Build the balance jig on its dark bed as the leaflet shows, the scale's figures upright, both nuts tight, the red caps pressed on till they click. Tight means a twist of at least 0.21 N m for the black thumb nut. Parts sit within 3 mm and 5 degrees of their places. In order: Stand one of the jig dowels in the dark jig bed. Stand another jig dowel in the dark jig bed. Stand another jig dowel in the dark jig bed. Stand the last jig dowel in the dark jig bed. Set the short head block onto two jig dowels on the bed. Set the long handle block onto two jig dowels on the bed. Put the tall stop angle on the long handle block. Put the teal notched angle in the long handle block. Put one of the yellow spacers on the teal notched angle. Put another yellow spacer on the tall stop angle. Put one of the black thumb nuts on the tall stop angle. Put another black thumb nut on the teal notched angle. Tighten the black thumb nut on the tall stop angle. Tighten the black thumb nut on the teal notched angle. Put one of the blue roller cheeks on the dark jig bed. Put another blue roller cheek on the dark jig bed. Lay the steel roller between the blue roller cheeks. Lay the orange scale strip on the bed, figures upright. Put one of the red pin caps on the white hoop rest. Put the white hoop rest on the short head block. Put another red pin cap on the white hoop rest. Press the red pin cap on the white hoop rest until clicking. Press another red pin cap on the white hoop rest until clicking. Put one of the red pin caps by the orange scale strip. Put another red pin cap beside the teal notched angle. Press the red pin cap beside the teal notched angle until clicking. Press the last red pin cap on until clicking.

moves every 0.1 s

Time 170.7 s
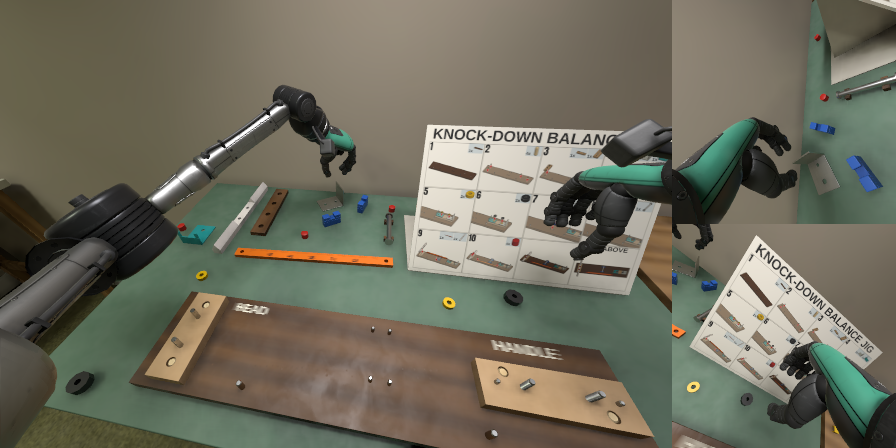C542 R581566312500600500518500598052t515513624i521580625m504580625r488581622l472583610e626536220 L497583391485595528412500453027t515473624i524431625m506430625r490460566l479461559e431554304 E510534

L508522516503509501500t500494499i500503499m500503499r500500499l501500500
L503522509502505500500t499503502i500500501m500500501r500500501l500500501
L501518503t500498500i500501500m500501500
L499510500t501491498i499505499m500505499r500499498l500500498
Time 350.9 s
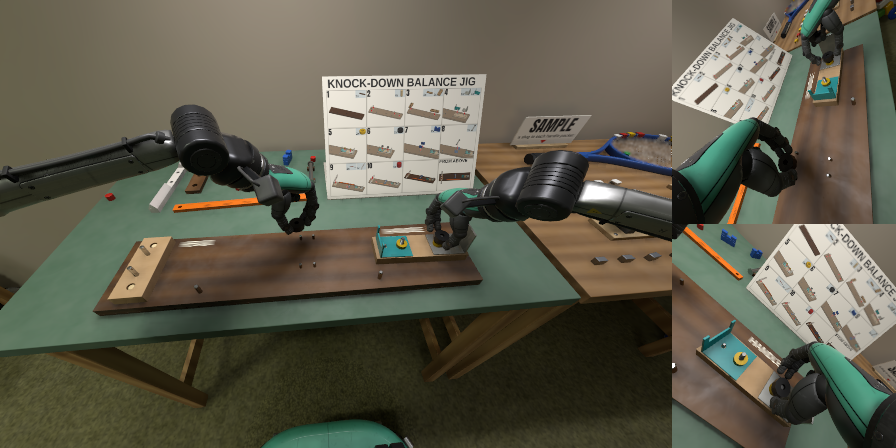C545 R553593330501600500472501596035t515522624i524572625m506572625r490540565l479539559e625540251 L481585329500600500430499429023t516473625i524436625m507434626r490459561l479460556e391541270 E495538

R500500500501467501500
R500500500501476501500
hold
R500499500500497500500
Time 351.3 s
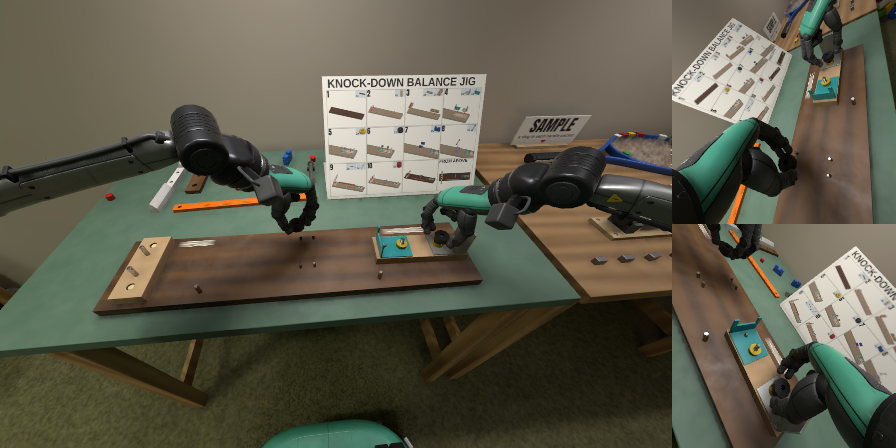C545 R553593330500600501441499581035t515522624i524572625m506572625r490540566l479539559e625539249 L481585329500600500430499429023t516473625i524436625m507434626r490459561l479460556e391541270 E495538

hold
Rt500502500i500499500m500499500
Rt500506499i500497499m500496499r500500498l500501498
Rt500504500i500495500m500495500r500500501l500501500
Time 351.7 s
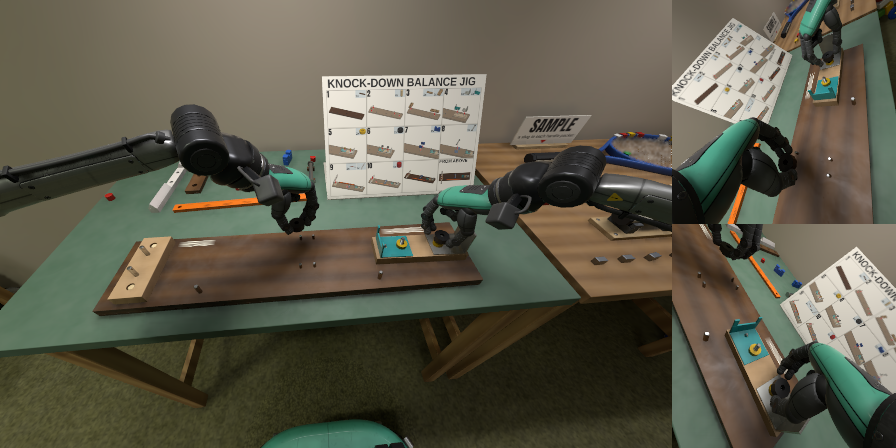C545 R553593330500600501440500580030t515524624i524570625m506570625r490540565l479539558e625539249 L481585329499600500430499429023t516473625i524436625m507434626r490459561l479460556e391541270 E495538

Rt500500501m500495500l500500501
Rt500497501i500497501m500496501
Rt500502500i500501500m500499500
Rt501512498i499496499m500495499r500500498l500500498
Rt502520495i499492498m500492497r500500497l501500497
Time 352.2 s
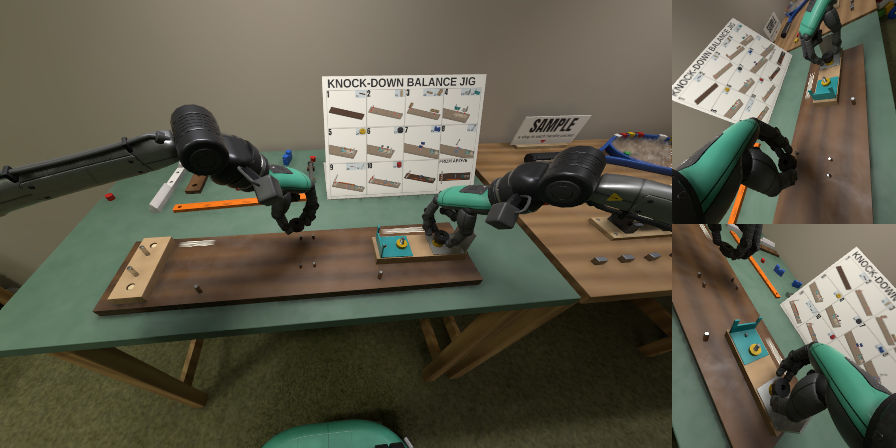C545 R553593330500600501441500580026t515525624i524567625m506566625r490540566l479539560e625539249 L481585329500600500430499429023t516473625i524436625m507434626r490459561l479460556e391541270 E495538

Rt502521494i499490497m500490496
Rm500489496r500500497l501501497
R500499500500505500500t501516495i499494498m500490496r500500497
R500499500500514500500t500510498i500498500m499493498l500500498
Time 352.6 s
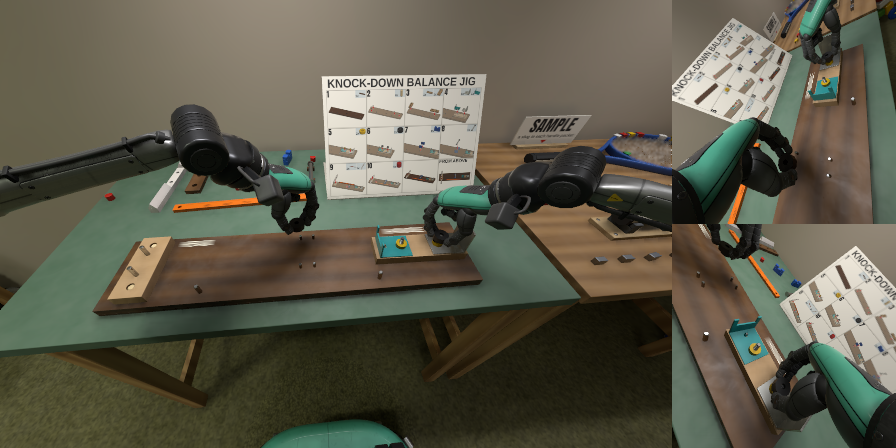C545 R553593330500600501443500582021t515528624i523563624m507565625r491540562l479540556e625539249 L481585329499600500430499429023t516473625i524436625m507434626r490459561l479460556e391541270 E495538

R500499500500523500500t500509498m499494498r499500497l500500498
R500499500500529500500t500508498l500500498
R500500501500532500500t500507498i499498499m500495498r500500497l500501498
R500500501500533500500t500506499i499499500r500501498l500501498
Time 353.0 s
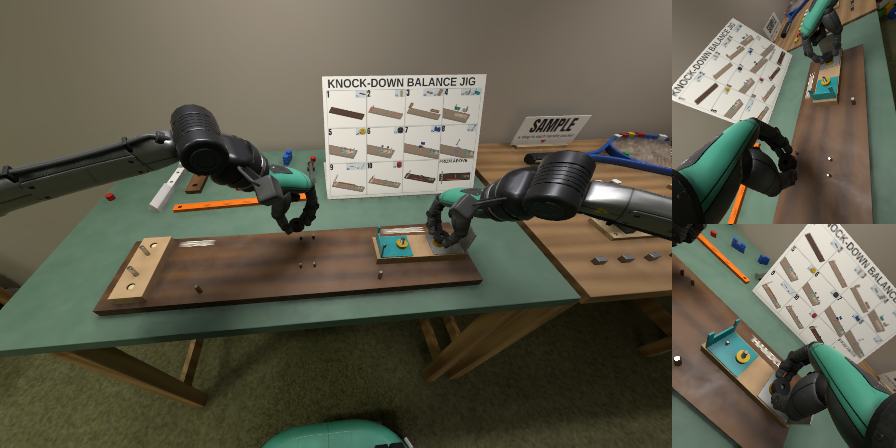C545 R553593330500600500478500598022t515527624i524563625m506566626r490540559l479540553e624540252 L481585329499600500430499429023t516473625i524436625m507434626r490459561l479460556e391541270 E495538

R500500500500533500500t501507499e492503522
R500500500500533500500t501508498m500494498l500501499
R500500500500534500500t501508498i500498499r500501499l500501499
R500500499500534500500t501507498m500495498
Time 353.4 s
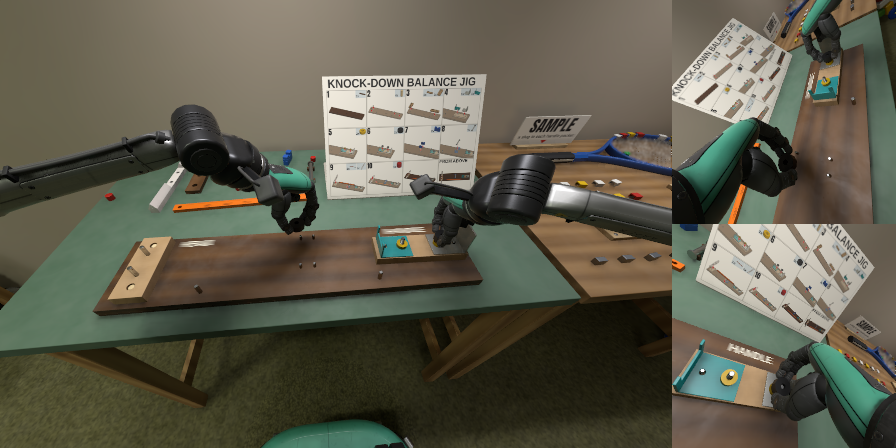C545 R553593330500600501526499596022t515528624i523564625m506566626r490541558l478541552e620542262 L481585329499600500430499429023t516473625i524436625m507434626r490459561l479460556e391541270 E495538

R500500499500531500500r500501499
R500500500499527500500m500493498
R500499500499519500500t501509498i500497500r499501499
Rt501511497i499496499m499491497
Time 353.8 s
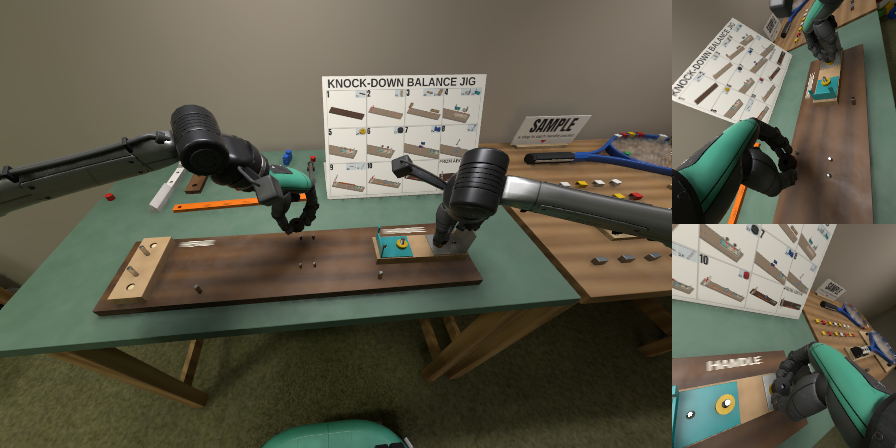C545 R553593330500600501561500579022t515527624i524564625m507566626r490542557l478542551e615545271 L481585329499600500430499429023t516473625i524436625m507434626r490459561l479460556e391541270 E495538

R500500499500502499500t501512497
Rt501511498m499492497
Rt501510498i500497499r500501499
Rt500505499i500498500m500496499
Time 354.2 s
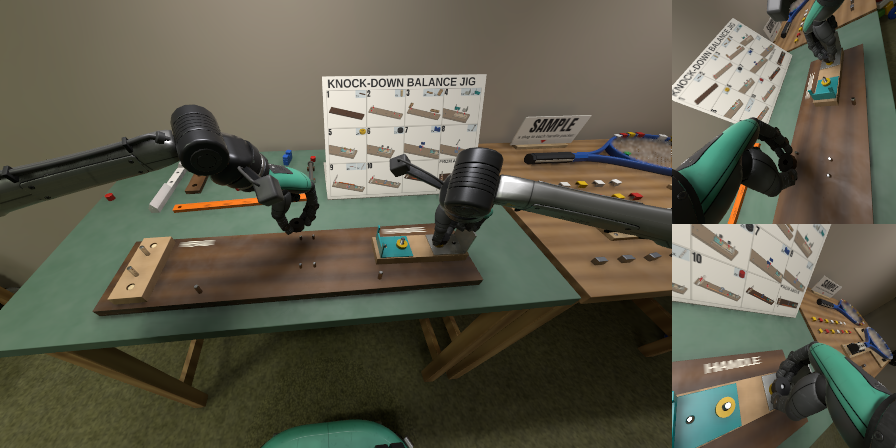C545 R553593330501600501562499578022t516527624i524564625m506566626r490543556l478542551e614545272 L481585329500600500430499429023t516473625i524436625m507434626r490459561l479460556e391541270 E495538

Rt500500499i500499500m500499500r500499500
Rt500499500i500501500m500501500r500499500
Rt500498500i500502500m500502500
Rt500498500i500502500m500502500
Rt500497500i500503500m500503500
Rt500497500i500505500m500504499r500499504l501498502
Rt500497500i500505500l501498503
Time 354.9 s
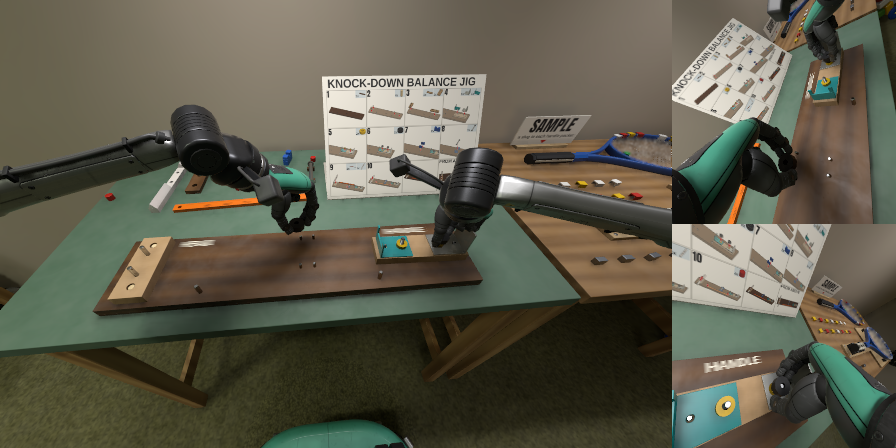C545 R553593330501600500562499578030t516524624i524568625m506570626r490542557l478541552e614545272 L481585329500600500430499429023t516473625i524436625m507434626r490459561l479460556e391541270 E495538

Rl500498505
Rm500501500r500499505l500499504
R500499500500494500500i500501500
R499499500500483500500r500500505
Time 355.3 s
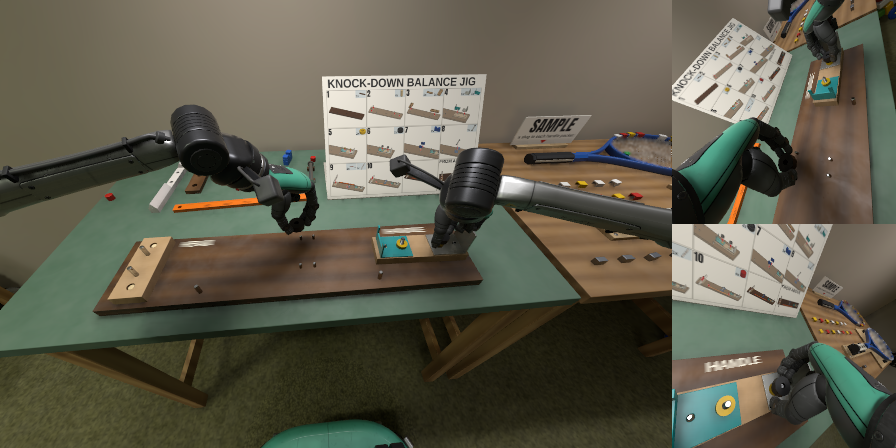C545 R553593330501600500561499579035t515522624i524571625m506572625r490540562l478539556e614545271 L481585329500600500430499429023t516473625i524436625m507434626r490459561l479460556e391541270 E495538

R500500500500472500500r500500502l500500502
R500500499500464500500r500500502
R500499499500461501500
R500499499500459501500l501500501
